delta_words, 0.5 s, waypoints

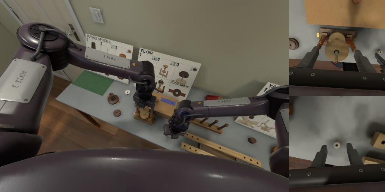R 161 707 171, 0 100 0, 100 0 -6, 44. L 1 593 298, 0 100 0, 92 1 -40, 82. Base. Head 3 57. Camera 748, 0 84 54, 100 0 0

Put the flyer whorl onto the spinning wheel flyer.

R right 0 ccw 1 L left 24 up 60 away 5 ccw 1 close 8 B500500500
